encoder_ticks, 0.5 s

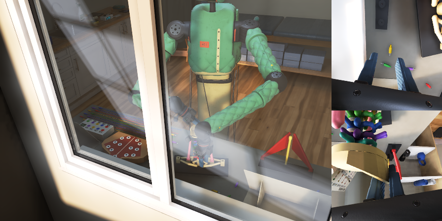R joints 33 32 -41 112 76 -73 136, 686 -7 1044, 3 74 -68, -99 -6 -10, 10. L joints 78 19 -93 68 82 -80 113, 939 37 992, -1 0 -100, -90 44 1, 34. Torso joints 860. Base. Camera 2169 186 2097, -82 -22 -53, -22 97 -7
2421,2412,1576,3326,2908,1221,3595,10,2941,2269,992,2821,2982,1141,3336,34,860,0,0,2048

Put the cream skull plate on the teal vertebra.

2413,2412,1573,3319,2903,1229,3584,0,2941,2269,992,2821,2982,1141,3336,34,860,0,0,2048
